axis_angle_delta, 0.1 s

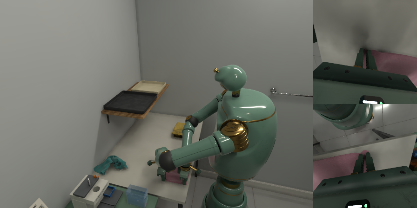R 281 111 14, 1 -1 -100, 0 100 -1, 9. L 418 118 13, -2 -4 -100, 0 -100 4, 10. Base. Camera 146 1019 1010, 29 -85 -43, -95 -30 -3

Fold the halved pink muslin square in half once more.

right position: 0.0 -0.3 -0.3; rotation: -0.74 0.67 0.03 0.2; gripper: 0.6
left position: 0.0 -0.2 -0.3; rotation: 0.71 -0.68 0.18 0.1; gripper: 0.7
base: 0.0 0.0 0.0
